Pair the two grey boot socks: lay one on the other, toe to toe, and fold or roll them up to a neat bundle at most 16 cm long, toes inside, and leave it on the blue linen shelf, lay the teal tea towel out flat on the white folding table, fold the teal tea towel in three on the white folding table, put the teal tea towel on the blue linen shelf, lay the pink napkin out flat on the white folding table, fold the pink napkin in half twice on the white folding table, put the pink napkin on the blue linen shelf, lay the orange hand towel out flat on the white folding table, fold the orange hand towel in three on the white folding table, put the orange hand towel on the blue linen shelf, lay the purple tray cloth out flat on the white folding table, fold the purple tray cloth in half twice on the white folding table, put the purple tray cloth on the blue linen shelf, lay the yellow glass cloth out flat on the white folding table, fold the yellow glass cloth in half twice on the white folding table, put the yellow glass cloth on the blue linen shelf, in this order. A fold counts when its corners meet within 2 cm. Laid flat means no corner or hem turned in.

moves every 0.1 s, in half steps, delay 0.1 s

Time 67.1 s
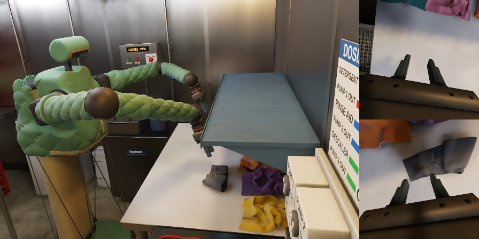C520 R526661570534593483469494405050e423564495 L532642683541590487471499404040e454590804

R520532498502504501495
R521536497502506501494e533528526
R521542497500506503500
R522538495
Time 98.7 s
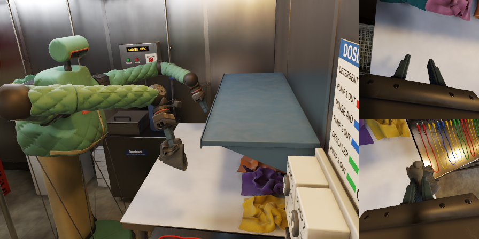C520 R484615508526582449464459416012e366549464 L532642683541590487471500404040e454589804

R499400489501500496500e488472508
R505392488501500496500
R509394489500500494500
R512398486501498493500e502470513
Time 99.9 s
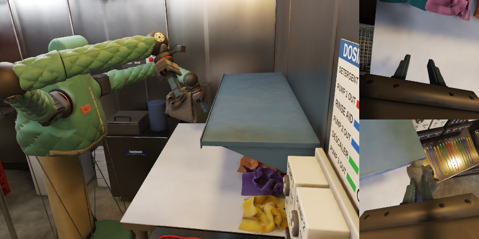C520 R496564497533580451463463415012e363534470 L532642682541590487471500404040e454589804

R583484461e572492533
R591482462
R589484463
R584488464
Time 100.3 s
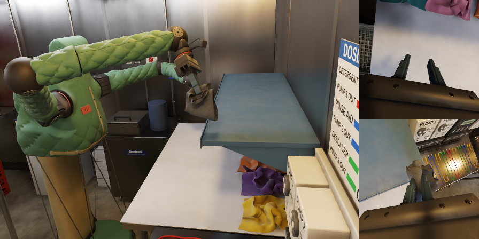C520 R515561489533581451463463415012e376532476 L532642682541590487471500404040e454590804

R574494466e577504536
R568500466
R573504467
R577508468
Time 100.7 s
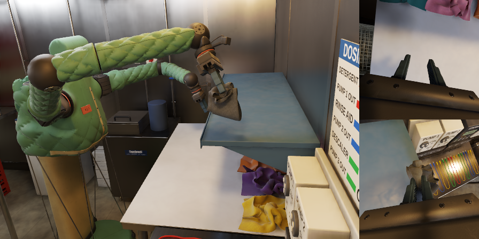C520 R533560481533581451463463415012e389532483 L532642683541590487471500404040e454589804

R581512469
R581516469497500500500
R578516470497502500500
R576518470
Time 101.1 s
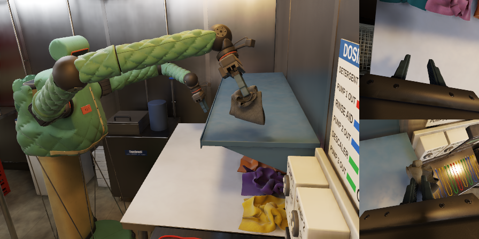C520 R551563475533581451463463415012e405536491 L532642683541590487471500404040e454589804

R567520471
R557522473497500500500
R544520479
R530518486497502500500
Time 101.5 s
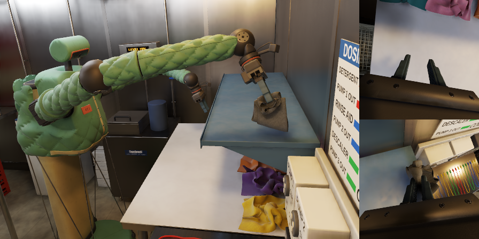C520 R567568469531581450463462415012e422542503 L532642683541590487471500404040e454589804

R516520493497502500500
R507522501496502502500
R502526507495502503500
R503528515495502503500
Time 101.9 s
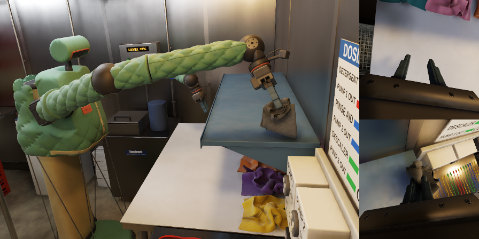C520 R572573468530580448462460417012e428546508 L532642683541590487471500404040e454589804

R504530520495504503500
R506530521495504503500
R505528522496504505500
R505524522496504505500
